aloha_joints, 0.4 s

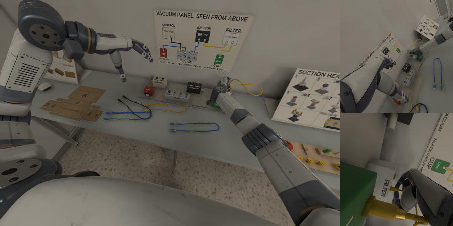R joints 58 7 -60 38 -32 -45 22, 836 -220 87, 50 -79 -36, 86 49 12, 2, tips 14 34 107, 18 57 109, 6 45 62, -10 44 56, -22 42 51. L joints 48 66 -13 129 87 -73 13, 459 220 377, 26 -22 -94, -72 60 -34, 96, tips 15 12 123, 21 -106 124, 4 -106 125, -13 -107 122, -28 -104 102. Torso joints 763. Base. Head 14 52. Camera 123 18 607, 59 15 -79, 24 -97 0
[0.829, 1.145, -0.223, 2.259, 1.521, -1.279, 0.233, 1.00, 0.015, 0.012, 0.123, 0.021, -0.106, 0.124, 0.004, -0.106, 0.125, -0.013, -0.107, 0.122, -0.028, -0.104, 0.102, 1.010, 0.118, -1.041, 0.663, -0.561, -0.788, 0.380, 0.02, 0.014, 0.034, 0.107, 0.018, 0.057, 0.109, 0.006, 0.045, 0.062, -0.010, 0.044, 0.056, -0.022, 0.042, 0.051, 0.763, 0.000, 0.000, 0.000, 0.243, 0.912]

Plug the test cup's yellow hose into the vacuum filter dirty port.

[0.827, 1.147, -0.221, 2.259, 1.522, -1.278, 0.233, 1.00, 0.015, 0.012, 0.123, 0.021, -0.106, 0.124, 0.004, -0.106, 0.125, -0.013, -0.107, 0.122, -0.028, -0.104, 0.102, 0.999, 0.119, -1.042, 0.690, -0.563, -0.814, 0.371, 0.16, 0.017, 0.027, 0.106, 0.017, 0.068, 0.107, 0.006, 0.044, 0.068, -0.010, 0.041, 0.063, -0.021, 0.040, 0.056, 0.763, 0.000, 0.000, 0.000, 0.243, 0.912]
